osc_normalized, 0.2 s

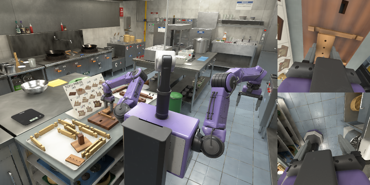R 528 -363 298, 0 0 -100, 0 -100 0, 94. L 338 598 68, 0 0 -100, 0 -100 0, 49. Base. Camera -628 -271 805, 78 47 -42, 52 -85 2

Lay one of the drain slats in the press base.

[0.000, 0.000, 0.000, 0.000, 0.000, 0.000, -1.00, -0.006, -0.010, -0.012, -0.011, 0.008, -0.013, 0.18, 0.000, 0.000, 0.000]
